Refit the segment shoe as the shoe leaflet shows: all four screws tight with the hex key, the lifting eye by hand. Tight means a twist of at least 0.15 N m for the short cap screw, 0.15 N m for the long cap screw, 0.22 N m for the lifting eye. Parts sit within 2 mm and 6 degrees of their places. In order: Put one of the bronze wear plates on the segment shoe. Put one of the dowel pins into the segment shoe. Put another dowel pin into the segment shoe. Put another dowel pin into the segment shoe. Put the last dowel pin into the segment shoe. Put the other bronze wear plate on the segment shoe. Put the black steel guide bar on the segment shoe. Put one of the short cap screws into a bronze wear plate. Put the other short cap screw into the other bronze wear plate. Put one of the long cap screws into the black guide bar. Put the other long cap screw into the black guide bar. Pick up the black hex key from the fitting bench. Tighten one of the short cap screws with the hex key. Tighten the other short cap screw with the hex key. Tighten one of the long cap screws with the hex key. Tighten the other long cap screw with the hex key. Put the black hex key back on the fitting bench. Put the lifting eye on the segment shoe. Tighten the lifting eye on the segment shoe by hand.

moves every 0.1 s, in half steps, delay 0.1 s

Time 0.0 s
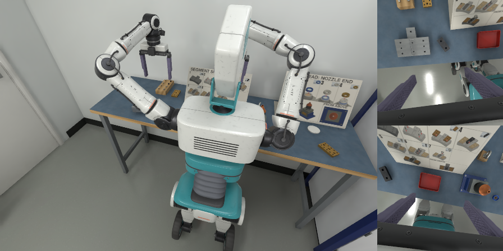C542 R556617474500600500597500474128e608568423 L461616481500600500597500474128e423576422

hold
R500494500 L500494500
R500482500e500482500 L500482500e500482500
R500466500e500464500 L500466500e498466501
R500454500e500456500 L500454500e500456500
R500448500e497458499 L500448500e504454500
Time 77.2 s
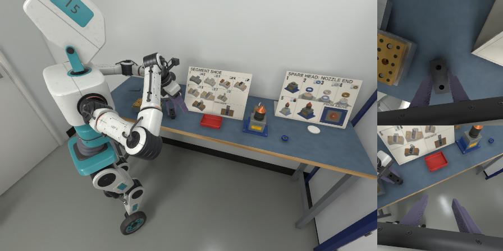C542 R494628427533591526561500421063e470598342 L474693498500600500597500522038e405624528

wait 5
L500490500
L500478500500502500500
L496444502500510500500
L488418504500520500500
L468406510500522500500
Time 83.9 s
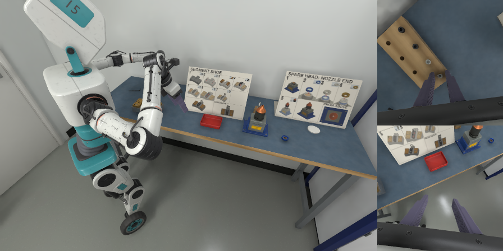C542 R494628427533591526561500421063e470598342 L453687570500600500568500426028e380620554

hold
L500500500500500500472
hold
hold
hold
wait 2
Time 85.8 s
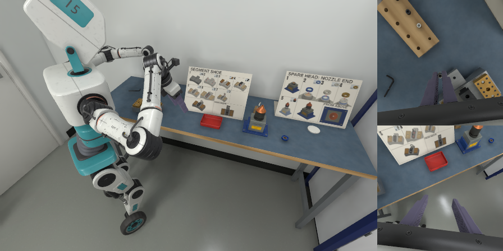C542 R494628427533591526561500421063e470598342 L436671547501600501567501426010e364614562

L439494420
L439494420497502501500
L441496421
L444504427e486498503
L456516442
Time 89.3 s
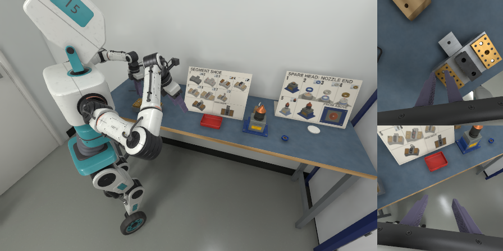C542 R494628427533591526561500421063e470598342 L416673530500600500566500425023e350617565

L502496523
hold
hold
L500500500
B501500498
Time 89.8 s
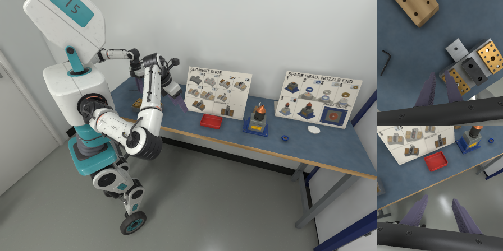C542 R494628427533591526561500421063e470598342 L416672536500600500566500425023e348616565

B508500489
B520500473
R504502500500500500500 L504502500 B529499462
B528499463
B517499478
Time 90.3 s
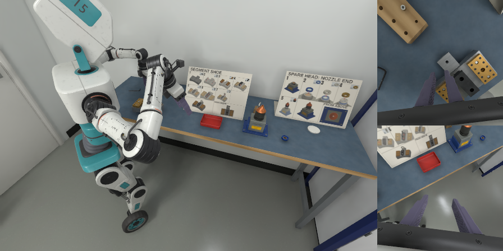C542 R500628422536591523554500416063e469598339 L433672537500600500559500419023e363616571

hold
R494496499
hold
hold
R502502501
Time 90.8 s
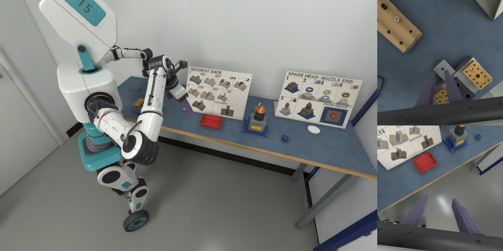C542 R502628420536591522552500415063e469598337 L437672537500600500557500418023e372616573

hold
L499500502
hold
hold
L502500505500500500504
L512500526500498500500
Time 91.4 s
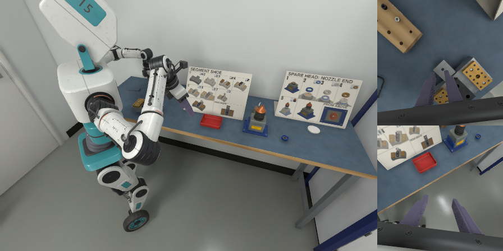C542 R502628420536591522552500415063e469598337 L437672537500600500557500418023e372616573

L523502553500494500500
L534502576500492500500
L542502593500492500500
L544502599500494500500
L546504599503494499500
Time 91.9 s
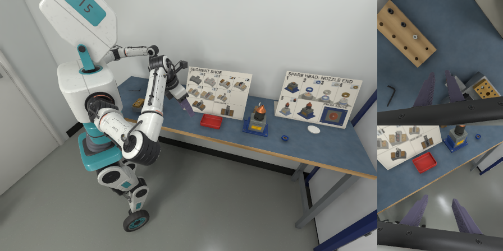C542 R502628420536591522552500415063e469598337 L445673556499600499562500422027e373616573

L547506600503494499500
L545512597501494498500
L534522576504492497500e531500491
L524528551504494497500e523498493
L514520527503496499500e513498495
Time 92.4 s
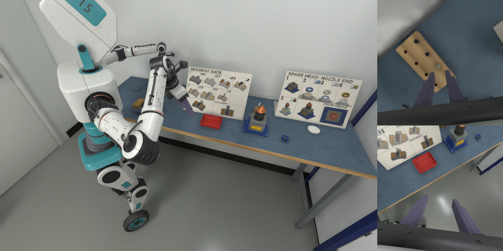C542 R502628420536591522552500415063e469598337 L456677579500600499567500426027e381616571

L506506510e505500498
Le500500500
hold
hold
L500510500
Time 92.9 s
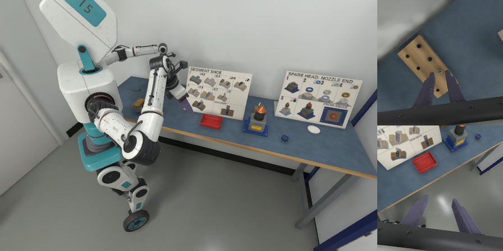C542 R502628420536591522552500415063e469598337 L457678582500600500568500426027e383616570

L500522500
L500532500
L502532501
L500526500
L500518500
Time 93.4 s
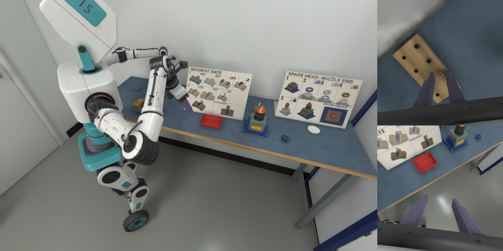C542 R502628420536591522552500415063e469598337 L457685582500600500568500427027e383619570

L500508500501500498500
hold
hold
hold
L500500500500500500472
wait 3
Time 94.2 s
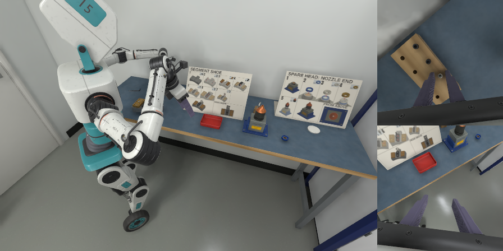C542 R502628420536591522552500415063e469598337 L457686582500600500568500426027e382620570

hold
hold
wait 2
L500476500
L499452493
L496442467
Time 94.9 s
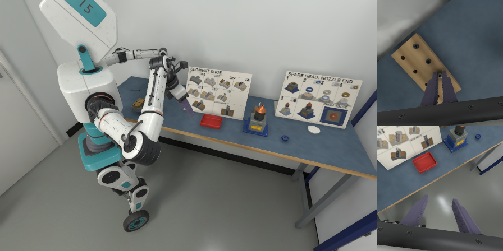C542 R502628420536591522552500415063e469598337 L457685582500600500568500426010e382619570

L490448438
L486462413499502502500
L487476398
L486488391e500496500
L482492389
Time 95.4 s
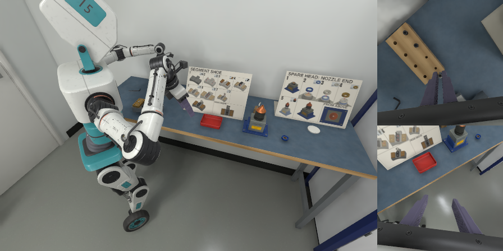C542 R502628420536591522552500415063e469598337 L455672564501600501567500426010e380616571

L482492389
L485492388497502501500
L485494388
L485494388
L486496391
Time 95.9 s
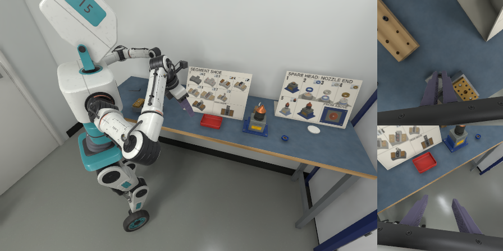C542 R502628420536591522552500415063e469598337 L450670533501600501567500425010e385616569

L486502396e547500476
L487514416e540504477
L491524440e528508483
L495518469498502499500
hold
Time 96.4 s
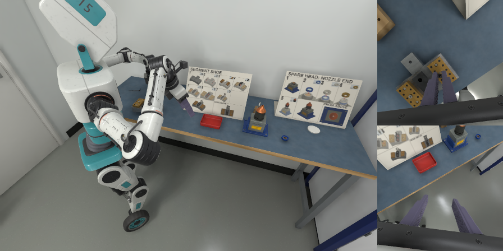C542 R502628420536591522552500415063e469598337 L446673509500600501567500425010e396617563

hold
hold
L502512501
L502524501
L499530502
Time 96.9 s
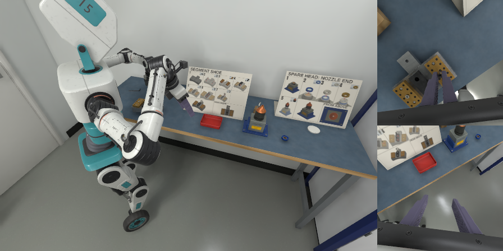C542 R502628420536591522552500415063e469598337 L446674508501600500566500425010e396618563

L499532502
L500526500500500500500
L500518500
hold
hold
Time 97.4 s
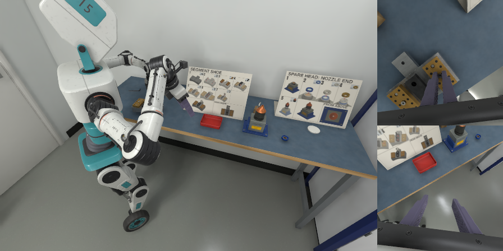C542 R502628420536591522552500415063e469598337 L446681508501600500566500425010e396621563

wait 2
L503504499
L502504501
hold
L499504502
hold
